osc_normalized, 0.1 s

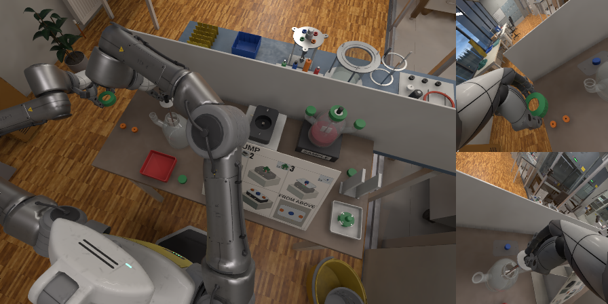R 567 172 297, 0 0 -100, 83 -55 0, 5, tips 17 40 133, 26 59 134, 7 63 135, -11 46 60. L 527 408 238, 0 0 -100, -99 -12 0, 50, tips 13 -16 134, 26 -82 135, 6 -81 135, -11 -47 60. Base. Camera 185 -205 931, 38 16 -91, 35 -94 -2

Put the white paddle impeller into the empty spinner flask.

[-0.012, 0.009, -0.101, -0.011, -0.017, 0.000, 1.00, 0.000, 0.000, 0.000, 0.000, 0.000, 0.000, 0.000, 0.000, 0.000, 0.000, 0.000, 0.000, 0.000, 0.000, 0.000, 0.000, 0.000, 0.000, 0.32, 0.000, 0.000, 0.000, 0.000, 0.000, 0.000, 0.000, 0.000, 0.000, 0.000, 0.000, 0.000, 0.000, 0.000, 0.000]
